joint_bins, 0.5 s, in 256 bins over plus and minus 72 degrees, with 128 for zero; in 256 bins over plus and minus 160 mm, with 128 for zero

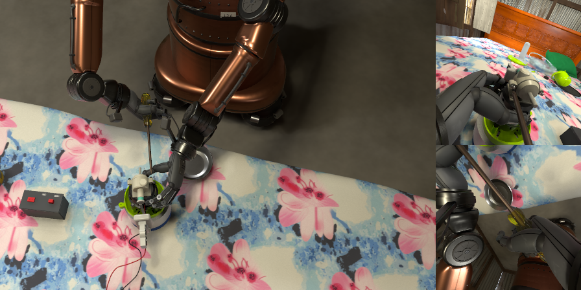R joints 10 85 10 40 16 76 58, 563 -8 173, -35 93 -3, 1 -3 -100, 0, tips 29 46 96, 17 34 55, 5 33 55, -7 29 51. L joints 10 103 35 33 -31 -20 44, 773 -6 138, 55 -76 -34, -81 -59 -1, 56, tips 12 -4 105, 17 -72 106, 4 -73 105, -11 -76 102. Torso joints 8. Camera 1172 264 1273, -44 -11 -89, -25 97 1

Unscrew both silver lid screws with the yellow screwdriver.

126 134 128 115 128 135 130 0 128 128 128 128 128 128 128 128 128 128 128 128 128 128 128 128 128 128 128 129 128 128 128 128 128 128 128 128 128 128 128 128 128
